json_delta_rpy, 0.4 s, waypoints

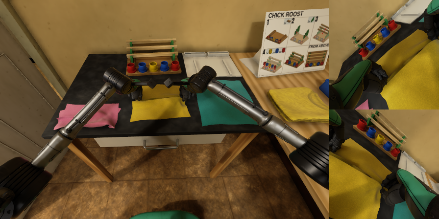R 590 -116 816, 2 3 -100, 100 3 2, 0, tips 16 44 120, 21 58 125, 4 60 123, -13 56 122, -28 58 109. L 597 85 814, 2 -3 -100, -99 10 -2, 0, tips 17 -51 118, 21 -58 124, 4 -60 123, -13 -59 122, -28 -61 109. Base. Head -3 42. Camera 140 -5 1280, 64 -4 -76, -5 -100 1

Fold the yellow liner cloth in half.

{"right": {"position": {"x": 0.0, "y": 0.1, "z": -2.3}, "rotation": {"roll": -0.1, "pitch": 0.3, "yaw": 0.0}, "thumb": {"thumb_x": 2.0, "thumb_y": 16.8, "thumb_z": -7.5}, "index": {"index_x": -1.4, "index_y": -18.2, "index_z": -6.9}, "middle": {"middle_x": 0.0, "middle_y": -4.1, "middle_z": -0.9}, "ring": {"ring_x": 0.0, "ring_y": -2.0, "ring_z": 0.0}, "little": {"little_x": 0.1, "little_y": -1.1, "little_z": 0.0}}, "left": {"position": {"x": -0.2, "y": 0.3, "z": -3.8}, "rotation": {"roll": 0.1, "pitch": 0.4, "yaw": 0.0}, "thumb": {"thumb_x": -0.7, "thumb_y": 0.0, "thumb_z": 0.1}, "index": {"index_x": -0.7, "index_y": 6.9, "index_z": -1.9}, "middle": {"middle_x": 0.0, "middle_y": 0.8, "middle_z": 1.3}, "ring": {"ring_x": 0.0, "ring_y": 3.9, "ring_z": 0.0}, "little": {"little_x": -0.1, "little_y": 3.8, "little_z": 0.0}}, "base": {"forward": 0.1, "left": 0.0, "turn_left": 0.0}}
